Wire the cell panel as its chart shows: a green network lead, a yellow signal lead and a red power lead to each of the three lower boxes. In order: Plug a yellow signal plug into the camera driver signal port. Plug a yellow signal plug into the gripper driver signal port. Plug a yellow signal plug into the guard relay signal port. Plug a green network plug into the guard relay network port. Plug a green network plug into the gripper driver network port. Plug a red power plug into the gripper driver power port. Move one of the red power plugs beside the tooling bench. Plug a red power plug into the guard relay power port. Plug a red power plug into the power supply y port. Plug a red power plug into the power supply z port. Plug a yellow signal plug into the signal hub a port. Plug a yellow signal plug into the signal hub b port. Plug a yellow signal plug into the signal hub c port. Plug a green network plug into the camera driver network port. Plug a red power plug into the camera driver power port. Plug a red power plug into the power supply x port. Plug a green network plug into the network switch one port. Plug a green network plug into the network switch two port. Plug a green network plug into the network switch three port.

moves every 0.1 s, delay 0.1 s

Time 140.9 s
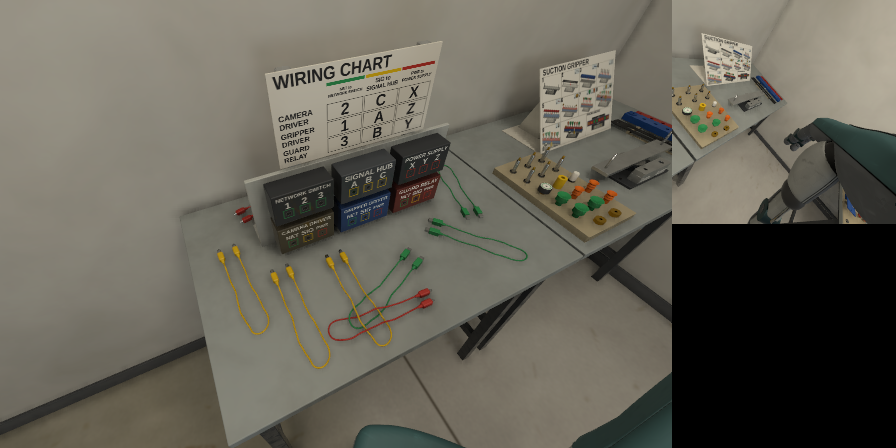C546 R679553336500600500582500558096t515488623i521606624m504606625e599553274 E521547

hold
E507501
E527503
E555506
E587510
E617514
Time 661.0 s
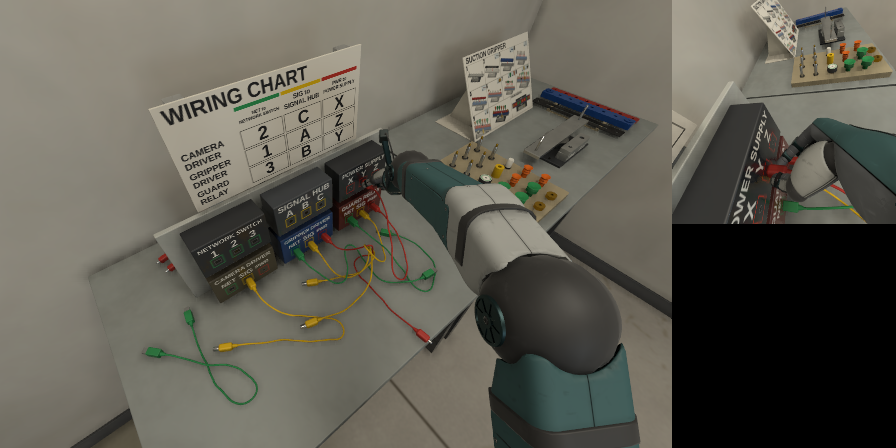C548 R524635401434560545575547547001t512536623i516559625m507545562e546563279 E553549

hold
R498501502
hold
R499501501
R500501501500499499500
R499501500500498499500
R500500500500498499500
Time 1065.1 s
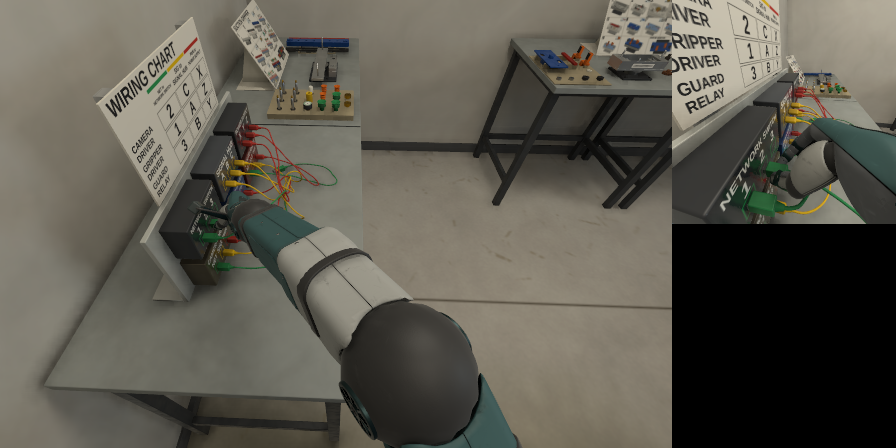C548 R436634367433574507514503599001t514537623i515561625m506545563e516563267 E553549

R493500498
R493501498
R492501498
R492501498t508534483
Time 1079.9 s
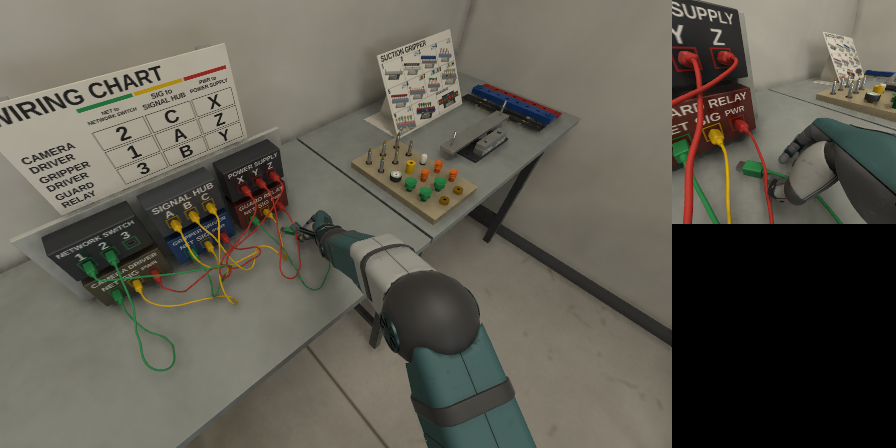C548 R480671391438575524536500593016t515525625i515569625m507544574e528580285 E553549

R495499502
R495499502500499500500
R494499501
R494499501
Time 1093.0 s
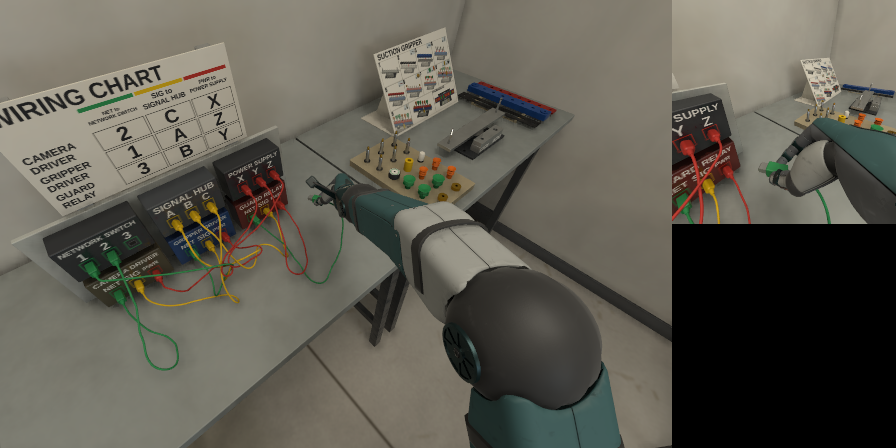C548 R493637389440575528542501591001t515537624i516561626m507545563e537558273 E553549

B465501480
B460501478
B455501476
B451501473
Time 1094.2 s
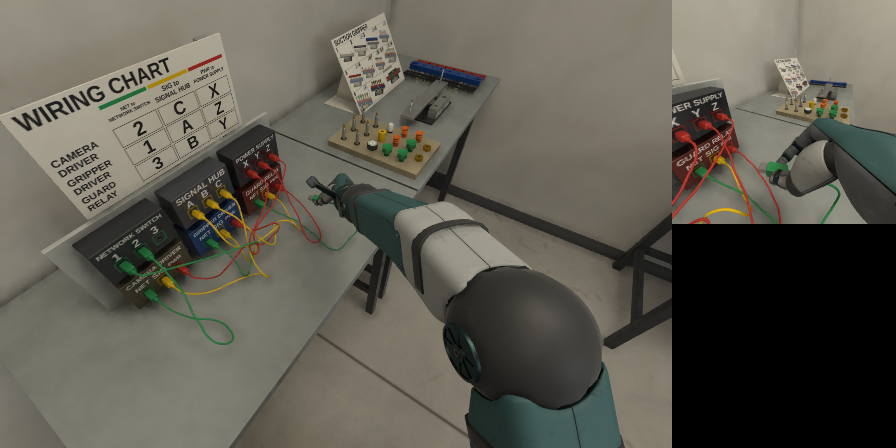C548 R493637389440575528542500591001t515537624i516561626m507545563e539558275 E553549

B424503460
B423503458
B422503458
B423503458
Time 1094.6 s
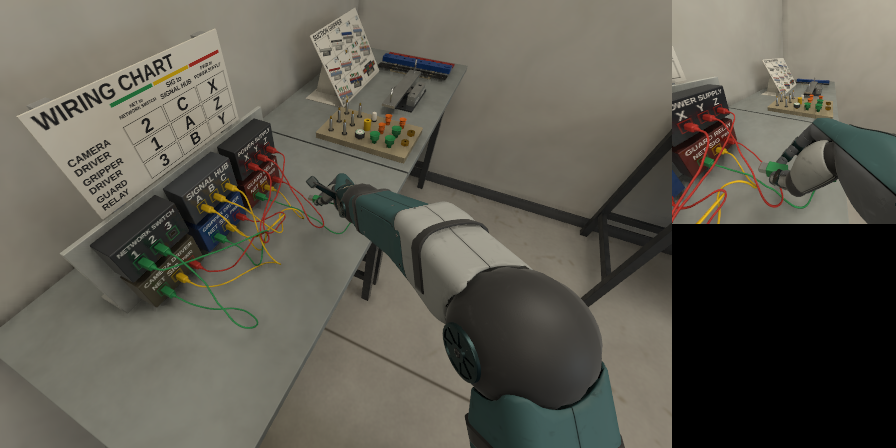C548 R493637389440575528542500591001t515537624i516561626m507545563e539558275 E553549

B423503458
B424503458
B425503459
B426503460
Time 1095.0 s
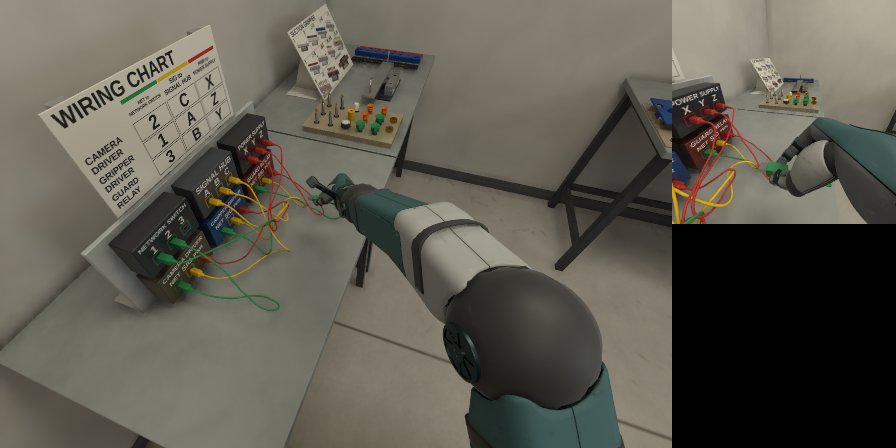C548 R493637389440575528542500591001t515537624i516561626m507545563e539558275 E553549

B428503462
B431503463
B434503465
B438502466
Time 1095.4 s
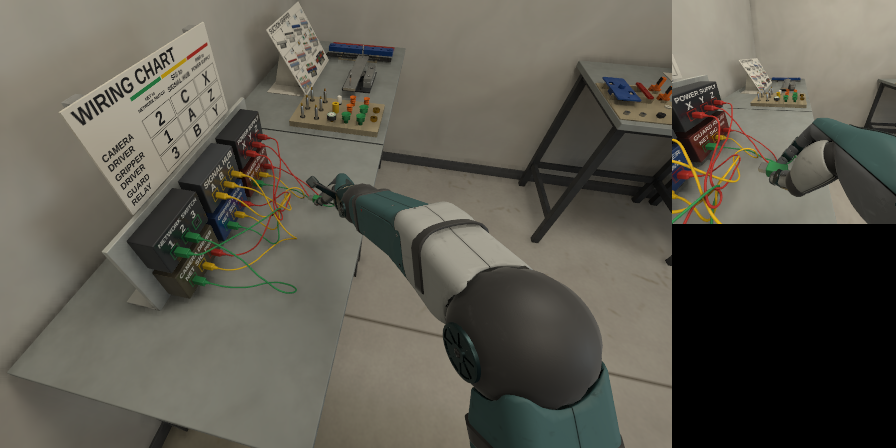C548 R493637389440575528542500591001t515537624i516561626m507545563e539558274 E553549

B441502469
B445502470
B449502472
B453502476
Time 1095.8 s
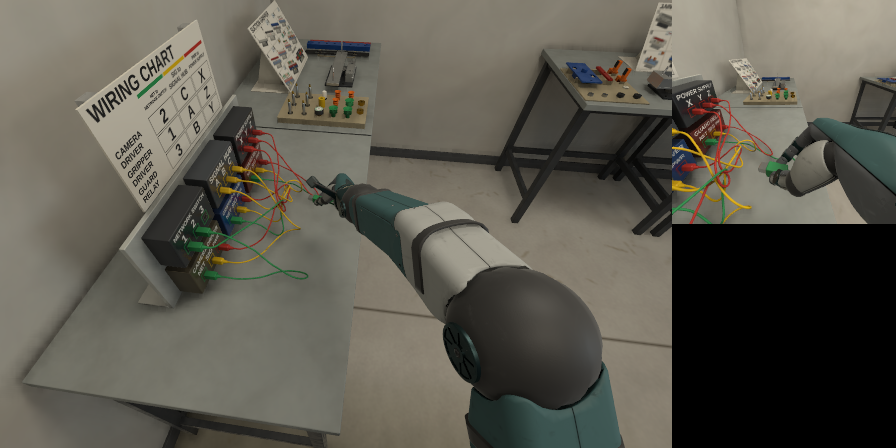C548 R493637389440575528542500591001t515537624i516561626m507545563e538558274 E553549

B458501479
B463501481
R500500500 B469501483
R500500500 B474501486
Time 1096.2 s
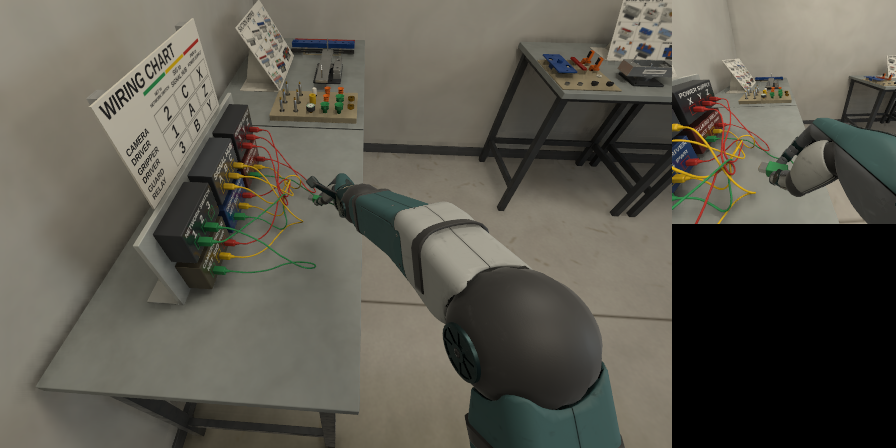C548 R493637389440575528542500591001t515537624i516561626m507545563e538558273 E553549

B479501491
B484501493
B490501495
hold
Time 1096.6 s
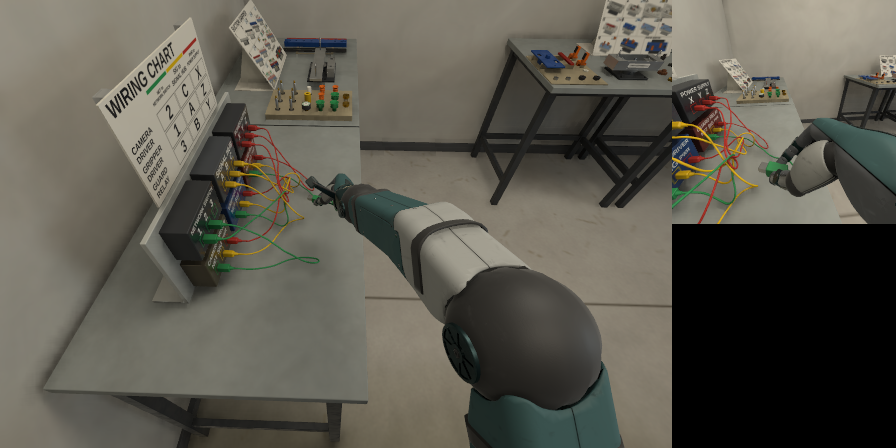C548 R493637389440575528542500591001t515537624i516561626m507545563e537558273 E553549

hold
hold
hold
hold
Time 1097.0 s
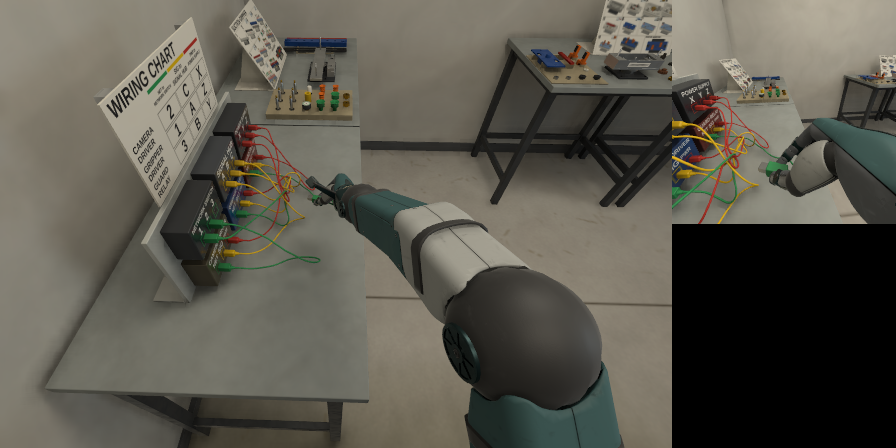C548 R493637389440575528542500591001t515537624i516561626m507545563e537558272 E553549

hold
hold
hold
hold
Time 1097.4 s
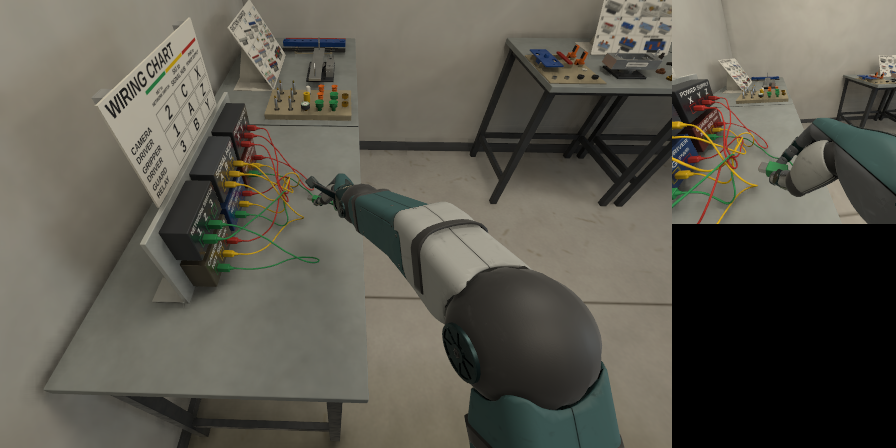C548 R493637389440575528542500591001t515537624i516561626m507545563e537558272 E553549

B500500500
hold
R498499499
R495498498
R491495497500499500500
R488493497500498500500
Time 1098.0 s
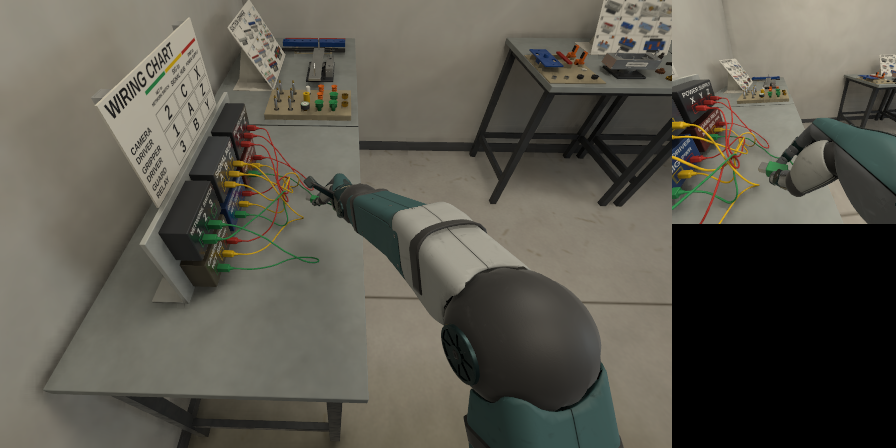C548 R491636388440575527542501591001t515537624i516561626m507545563e536558272 E553549

R484492496500498500500
R480492495500497500500
R478492495500497500500
R478494494500497500500
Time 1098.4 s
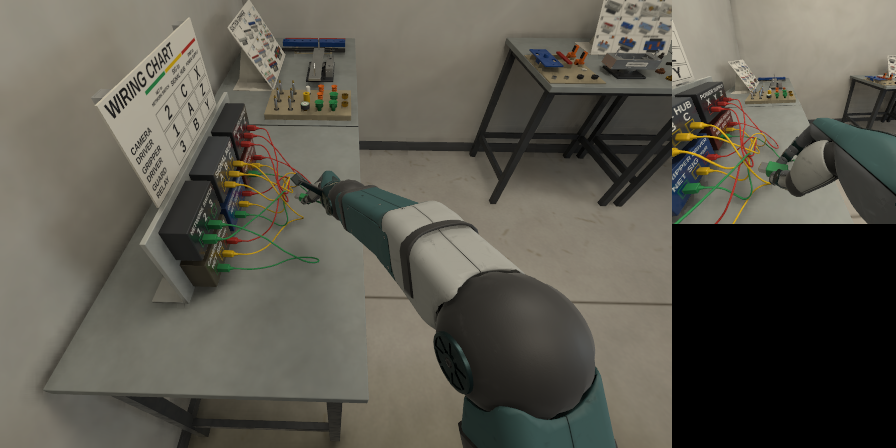C548 R484633387439575525538501592001t515537624i516561626m507545563e534558271 E553549

R478497494500497500500
R478497494500496500500
R477498494501496500500
R476498493501496500500
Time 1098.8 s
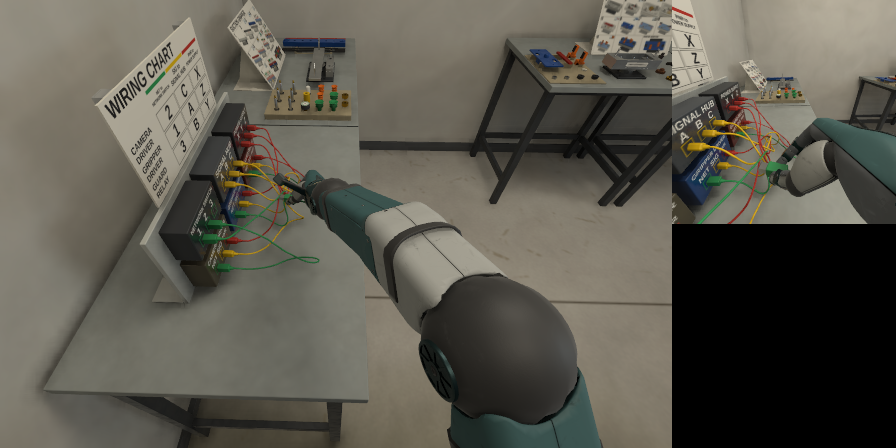C548 R475632384437575522534501594001t515537624i516561626m507545563e531558270 E553549

R476497493500496500500
R476496493500496500500
R477497493501496500500
R477499493501496500500
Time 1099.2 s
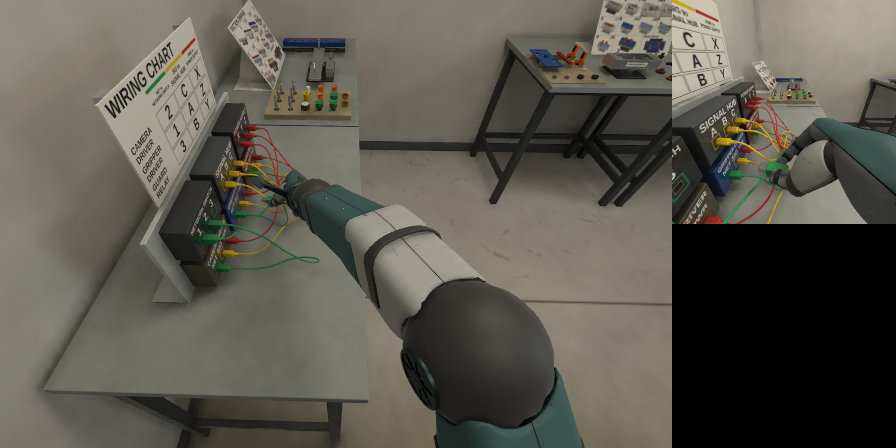C548 R466631382436575519528500596001t515537624i516561626m507545563e528559270 E553549

R476500494501495499500
R475499494501495499500
R475500494501496500500
R477501494502496500500
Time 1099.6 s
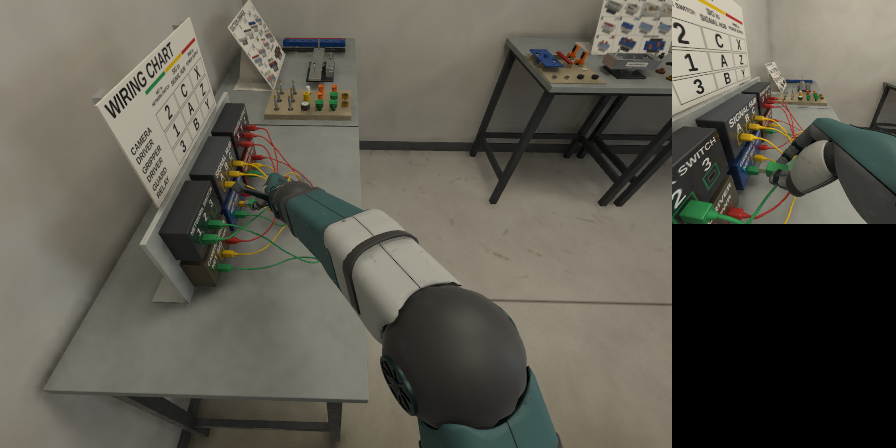C548 R456630379436575516522498598001t515537624i516561626m507545563e524561270 E553549

R477504494503495500500
R476504495504496501500
R477504497503496501500
R480505499
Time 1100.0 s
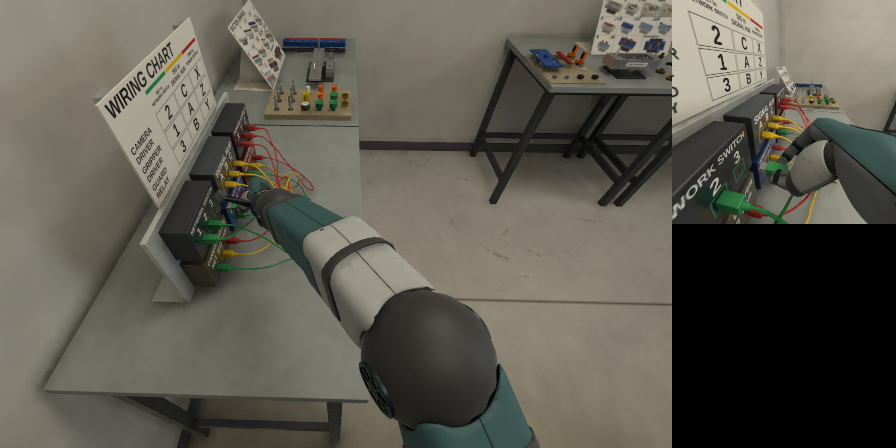C548 R446632377435574515516494599001t515537624i516561626m507545563e521563270 E553549

R485506500499499501500
R489504500498500501500
R494502499
R498501499499500500500
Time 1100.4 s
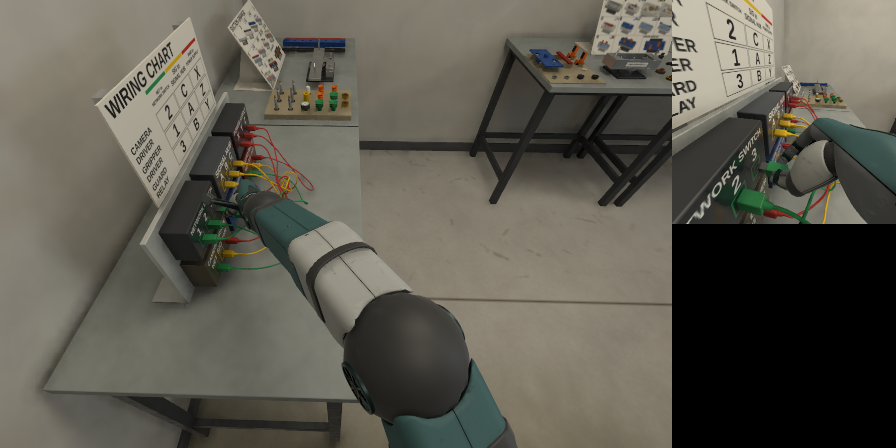C548 R440634377434574513514496599001t515537624i516561626m507545563e517567271 E553549

hold
hold
R500499500
hold
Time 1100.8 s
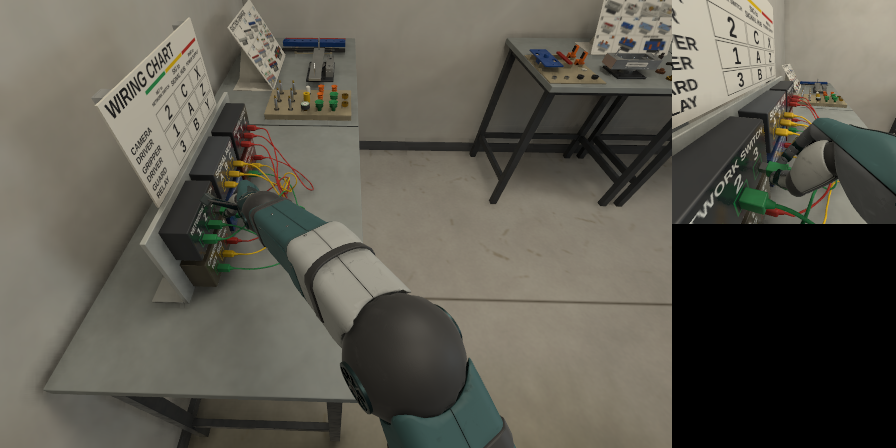C548 R440634377434574512514496599001t515537624i516561626m507545563e517567272 E553549

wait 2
R500500500499500500500
R500500500498500499500
R499500500497501499500
R499500500
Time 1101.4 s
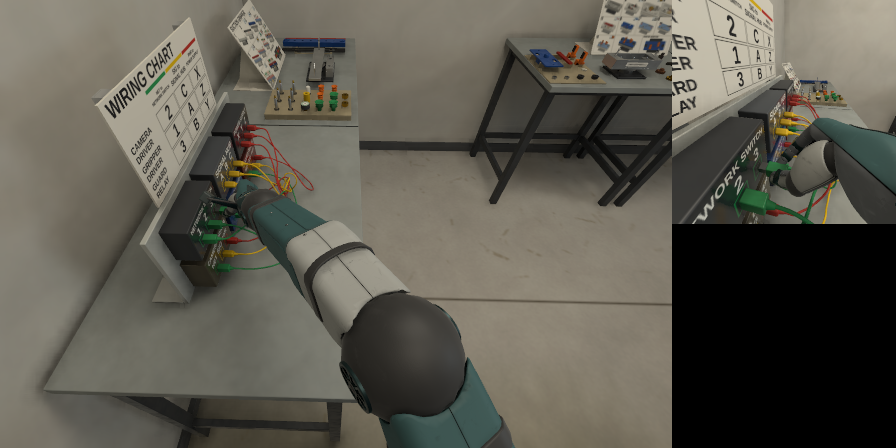C548 R439634377435575511514498599001t515537624i516561626m507545563e517568272 E553549

R499500500499501500500
R500500501499501500500
hold
hold
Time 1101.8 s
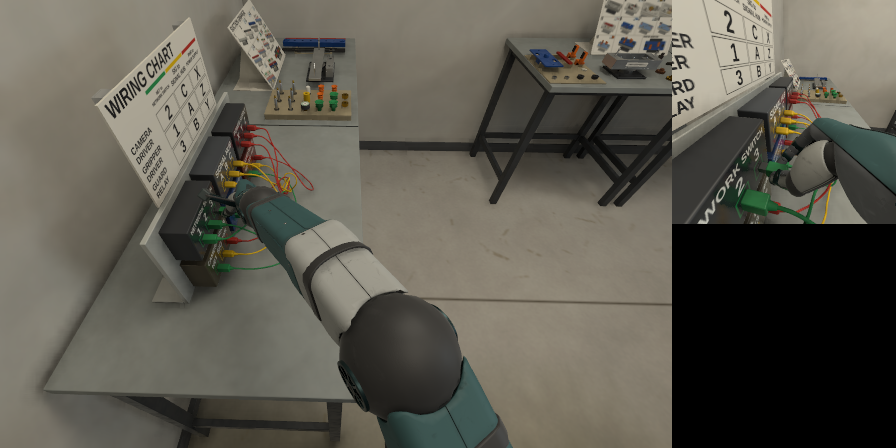C548 R439634377435575510515500599001t515537624i516561626m507545563e516568272 E553549

R500500500500500500500
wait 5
R500500499
hold
hold
R500499499
hold
R499500499
hold
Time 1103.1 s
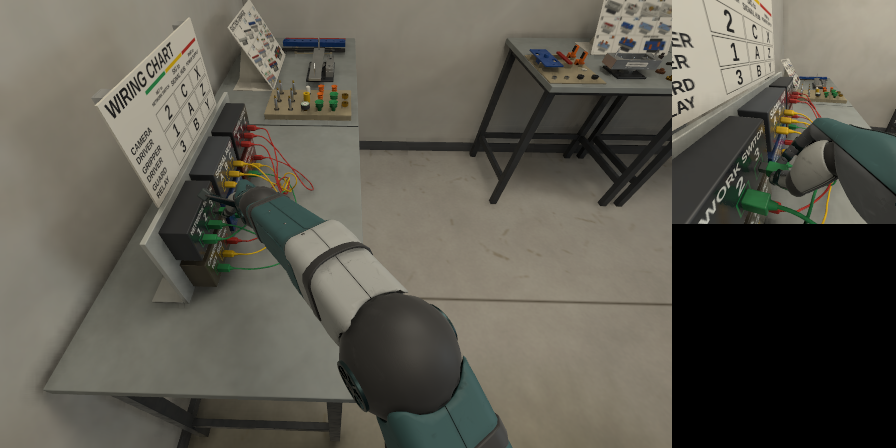C548 R439634377435575510515500599001t515537624i516561626m507545563e516568272 E553549

R499500500
R499499500
R499500500
R499501500500500500500
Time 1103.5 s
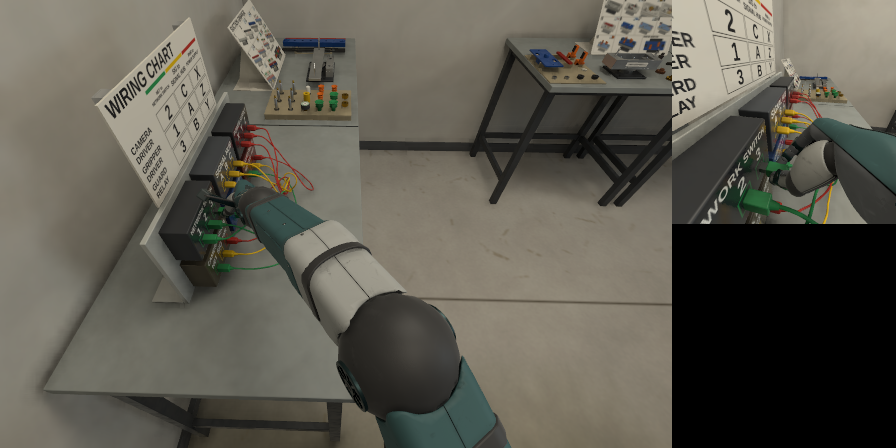C548 R438634377435575510515500599001t515537624i516561626m507545563e516569272 E553549

hold
R498500500
hold
R498500499
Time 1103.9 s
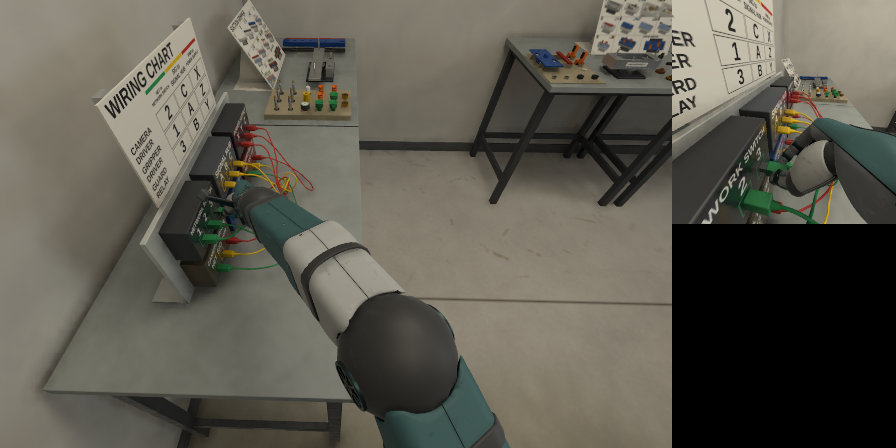C548 R438635377435575510515500599001t515537624i516561626m507545563e516569272 E553549

hold
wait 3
R499500499500500500500
hold
R498500500
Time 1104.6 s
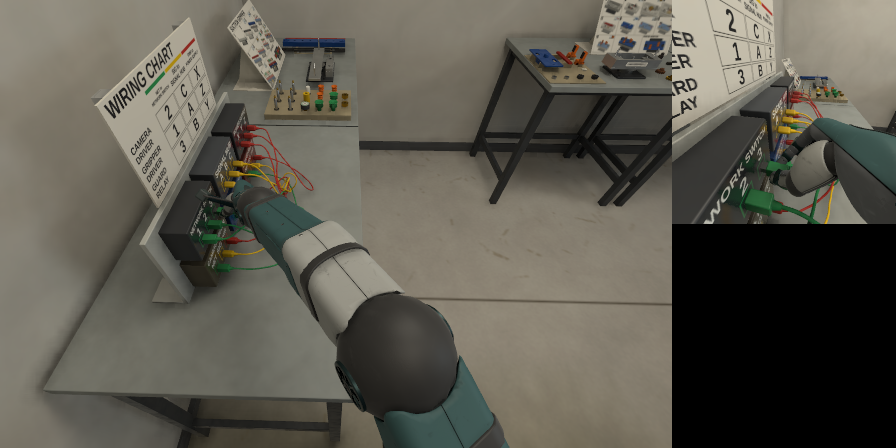C548 R438635377434575510515501599001t515537624i516561626m507545563e516569272 E553549

hold
R497500500
hold
R497500499
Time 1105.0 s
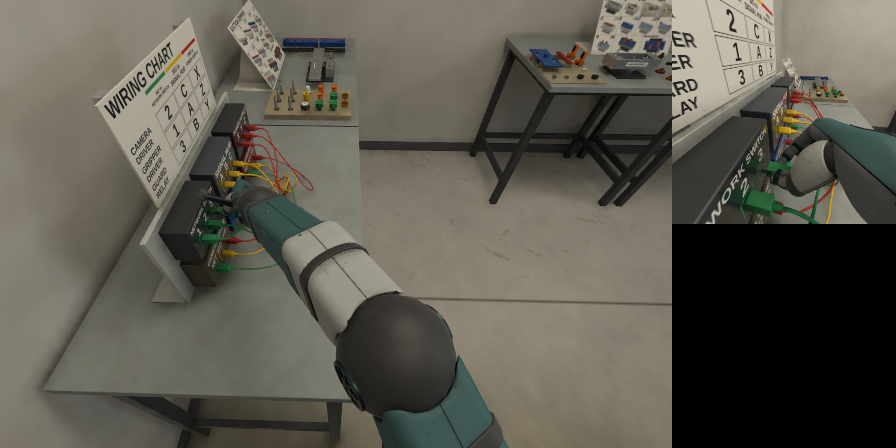C548 R437635377434575510515501599001t514537624i516561626m507545563e515569273 E553549

R497500499
hold
R497500499
hold
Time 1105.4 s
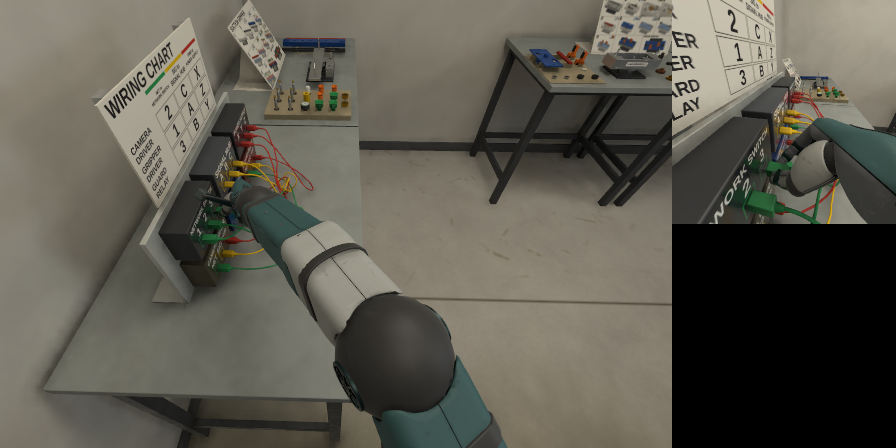C548 R437634377434575509515501599001t514538624i515561626m507545563e515570273 E553549

R496500499500500500500
hold
R496501499
hold
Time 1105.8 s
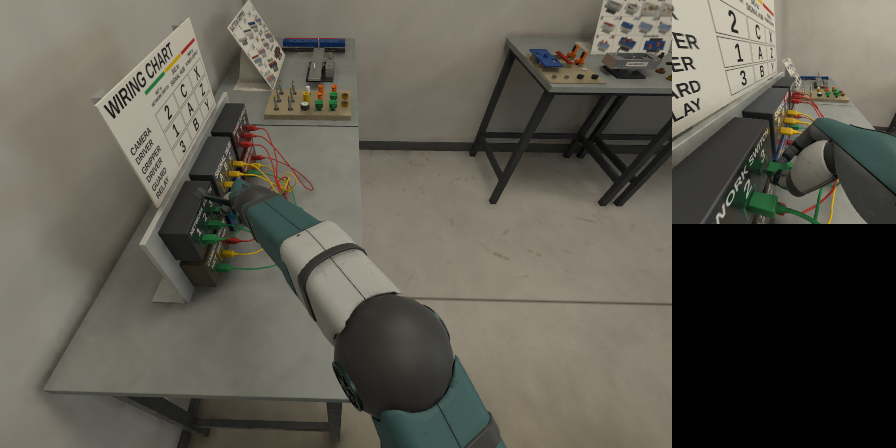C548 R436634377434575509515501599001t514538624i515561626m507545563e515570273 E553549

R497501499
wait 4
R496501499500500501500
R496501499499501501500
R495502499
R495502499499500501500
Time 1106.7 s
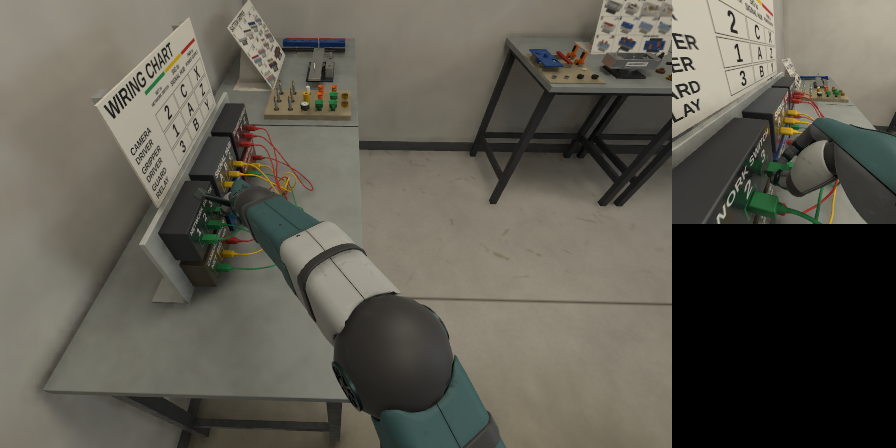C548 R436634377434574509515501599000t513538624i515561626m507545563e515570273 E553549

R494501498
R494501498500500501500
R494501499
R493502498t509537480m500500499
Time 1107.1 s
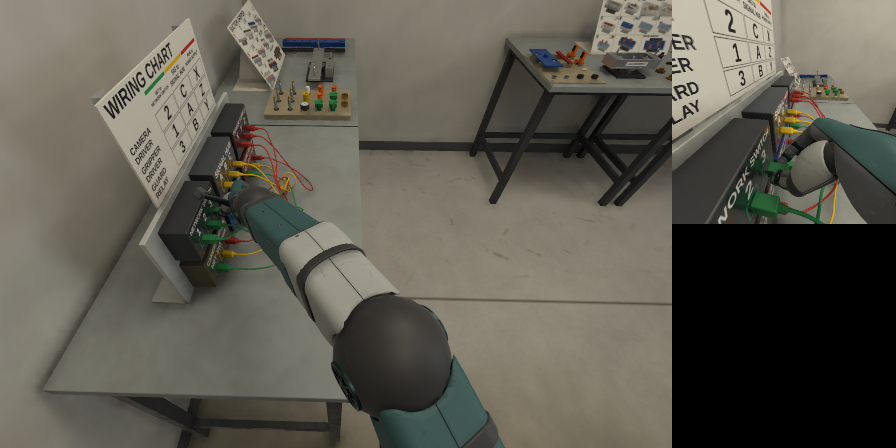C548 R436634377433574509516502599000t513538624i515561626m507545563e515570273 E553549

R493502498499500500500
R492502498
hold
R493501498
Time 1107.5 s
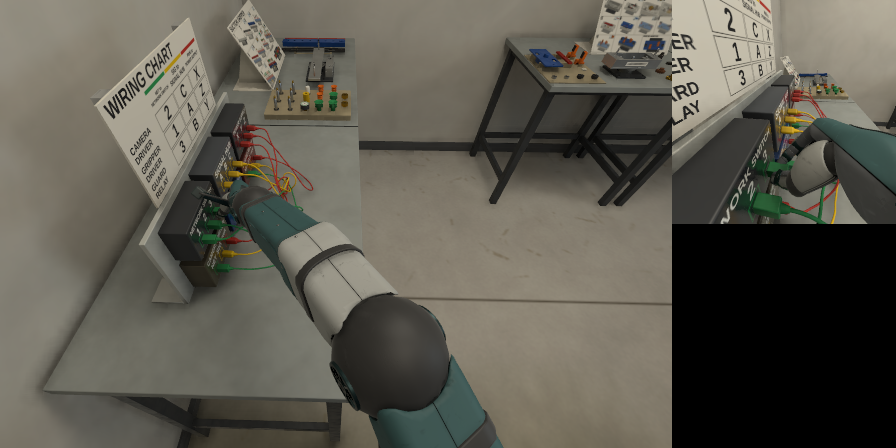C548 R435635377433573509517503599000t513538624i515561626m507545563e514571273 E553549

R493501498
hold
hold
hold
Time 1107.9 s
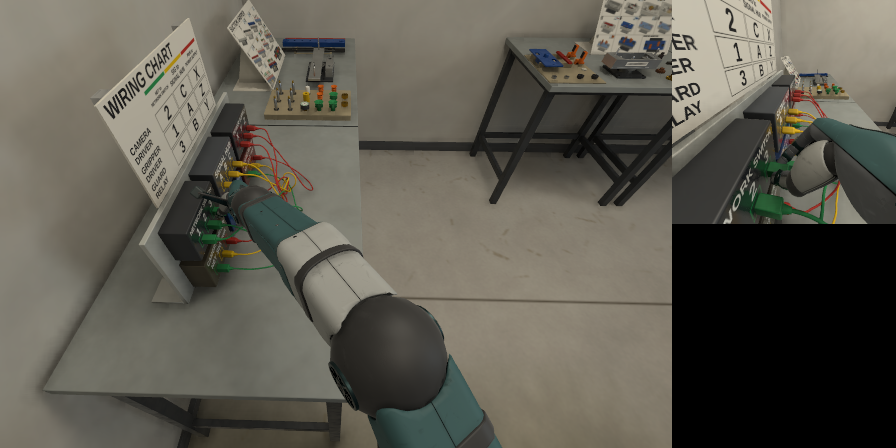C548 R435634377433573509516503599000t513538624i515561626m507545562e514571273 E553549

hold
R495501498501499500500
R496501498
R497501498
R497501498500499499500
R498500498
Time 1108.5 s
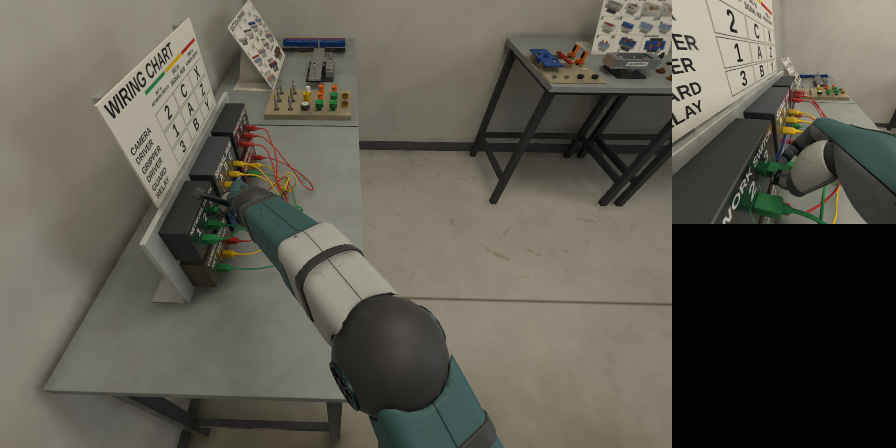C548 R435634377433573509516502599000t514538624i515561626m507545562e514571273 E553549

R499500498501499499500
hold
R500500497500499499500
R501500497
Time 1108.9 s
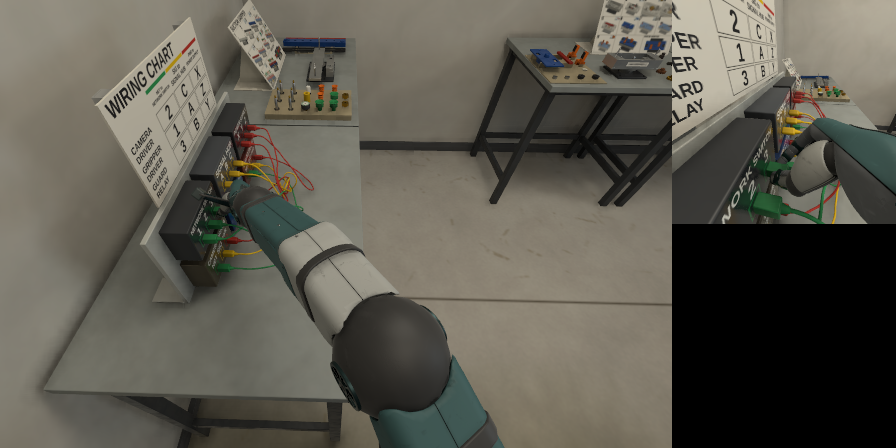C548 R436634377434574509515501599000t514538624i516561626m507545562e515570273 E553549

R501500498500499499500
hold
hold
R501500498500500500500
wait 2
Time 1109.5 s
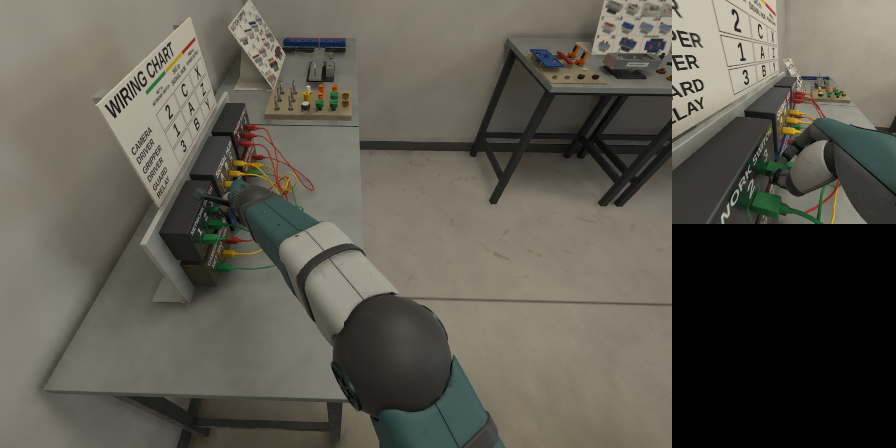C548 R436634377434575509514500599001t515538624i516561626m507545562e515570273 E553549

R500500498
Rt506529486i506470486
R500500498t502510497i501489497
Rt500499500i500501500
Rt500497500i500503500
Rt500495500i500504500
Rt500488500i500508499m500499505
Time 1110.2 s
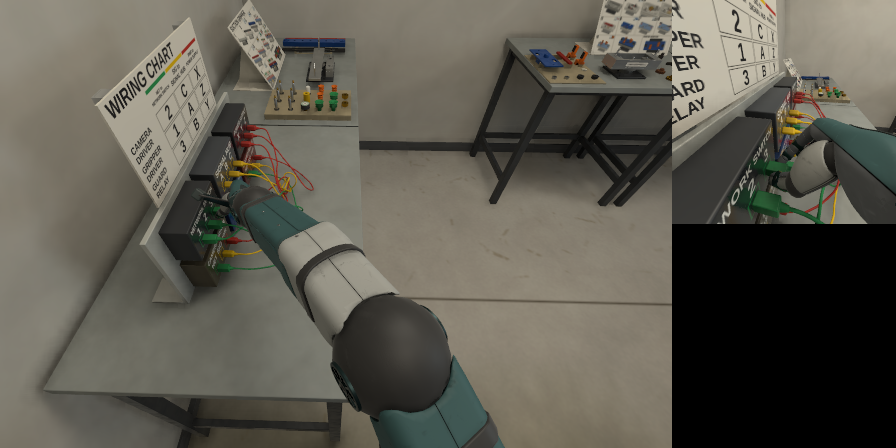C548 R436634377434575509514501599005t515535624i515565626m507545562e515570273 E553549

Rt500490500i500508499m500499504
Rt500494500i500503499m500498508
Rt500496500i500498500m499499507
R505495499t500495500m499500506
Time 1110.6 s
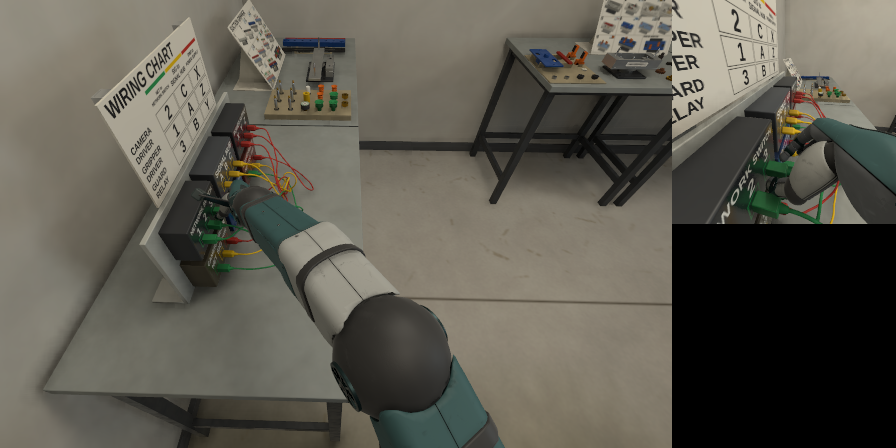C548 R436634377434575509514501599014t515528624i515572625m507543569e515570272 E553549

R511489498m500500502
R518482497501501499500t500495501i500498500m500501502
R524476497501502499500t500494501i500503500
R532476500500504499500t500497500
